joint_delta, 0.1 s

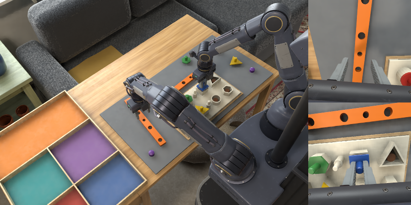R joints -28 39 -7 101 -19 50 36, 446 -59 76, 0 0 -100, -1 -100 0, 15. L joints 7 36 4 88 -26 58 5, 517 267 81, 0 0 -100, -11 -99 1, 50. Torso joints 430. Base. Camera -159 672 1233, 48 -34 -81, -65 -75 -7

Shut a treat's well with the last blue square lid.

R501503500499499498498495 B500500500
